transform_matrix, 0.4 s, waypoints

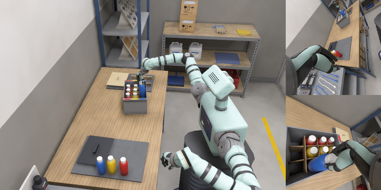R 398 -607 230, -10 15 -98, 55 -81 -18, 25, tips 12 17 104, 18 55 105, 3 53 105. L 363 280 341, 4 -4 -100, -50 86 -6, 12, tips 12 -27 105, 17 -52 105, 4 -51 106. Base. Camera 554 993 1307, -8 -80 -60, -99 11 -1
right matrix: 0.826 0.555 -0.103 0.398 0.564 -0.812 0.151 -0.607 0.000 -0.182 -0.983 0.230; gripper: 0.025; thumb: 0.012 0.017 0.104; index: 0.018 0.055 0.105; middle: 0.003 0.053 0.105
left matrix: -0.865 -0.500 0.045 0.363 -0.502 0.864 -0.039 0.280 -0.019 -0.056 -0.998 0.341; gripper: 0.012; thumb: 0.012 -0.027 0.105; index: 0.017 -0.052 0.105; middle: 0.004 -0.051 0.106
base: 0.000 0.000 0.000

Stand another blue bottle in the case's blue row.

right matrix: 0.829 0.559 -0.022 0.392 0.559 -0.829 0.026 -0.588 -0.004 -0.034 -0.999 0.186; gripper: 0.010; thumb: 0.013 0.034 0.101; index: 0.017 0.044 0.102; middle: 0.004 0.049 0.103
left matrix: -0.865 -0.501 0.045 0.363 -0.502 0.864 -0.040 0.280 -0.019 -0.057 -0.998 0.341; index: 0.018 -0.052 0.105; middle: 0.004 -0.052 0.106
